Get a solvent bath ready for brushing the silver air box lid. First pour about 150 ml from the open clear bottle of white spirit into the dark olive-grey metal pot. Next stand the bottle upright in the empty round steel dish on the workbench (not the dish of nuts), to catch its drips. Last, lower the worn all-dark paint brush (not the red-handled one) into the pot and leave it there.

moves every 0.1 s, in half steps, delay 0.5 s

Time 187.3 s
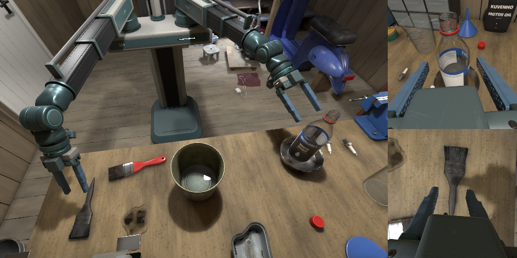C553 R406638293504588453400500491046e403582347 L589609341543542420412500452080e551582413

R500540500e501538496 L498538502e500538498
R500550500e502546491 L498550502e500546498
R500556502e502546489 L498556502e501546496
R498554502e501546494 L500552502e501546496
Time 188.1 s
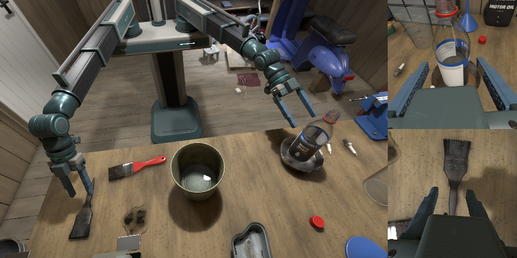C553 R406648293504589455400500491046e403592346 L589619340543544421412500452080e551592412

hold
hold
hold
hold
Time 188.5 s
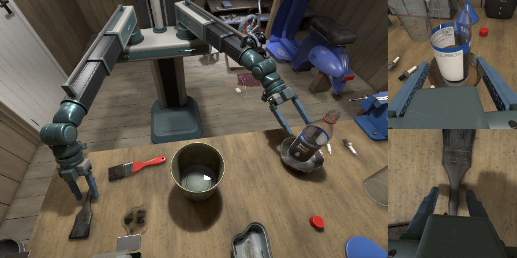C553 R406656293504588453400500491046e403601347 L589628340543542421412500452080e551601413

R496498501
R494500501502498502500
R494500499504498501500
R494500499504500501500
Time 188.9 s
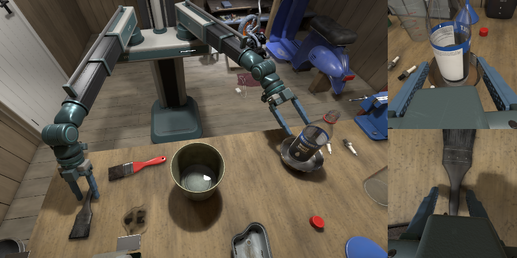C553 R406656293504588453400500491046e403600347 L589627341543542420412500452080e550600413

R494500501504500501500
R496500503
R498500502504500499500
R500500502504500499500
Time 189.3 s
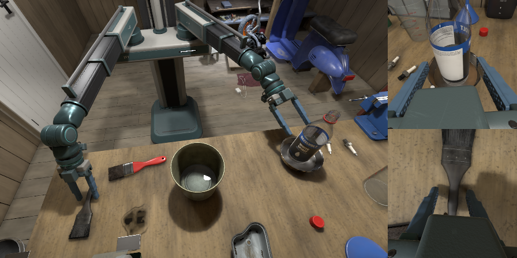C553 R405657292504589455400500491046e402600346 L589627341543542420412500452080e550600413

R500502500504500501500
R500500502504500501500
R498500502504500501500
R498500502504500499500
